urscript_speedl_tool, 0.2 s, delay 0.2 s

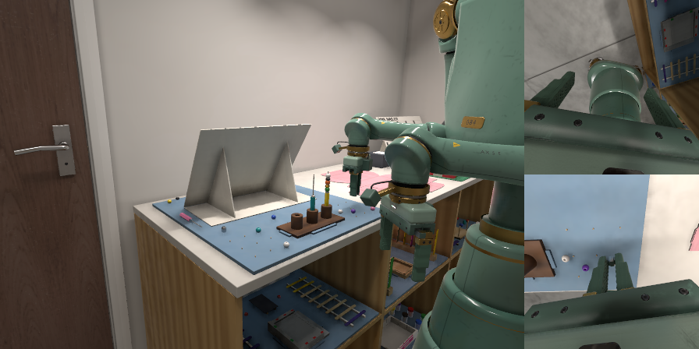R 305 281 962, 0 100 0, 63 0 77, 13. L 272 294 546, 0 100 0, -10 0 100, 110. Base. Camera 1142, 0 23 97, 100 0 0

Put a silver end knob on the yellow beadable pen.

speedl(in_tool([0.018, -0.061, -0.077, 0.03, -0.02, -0.68]), a=5) # right
rq_move(232) # right
speedl(in_tool([0.000, 0.000, 0.000, 0.00, 0.00, 0.00]), a=5) # left
rq_move(0) # left
set_base([0.000, 0.000, 0.00])
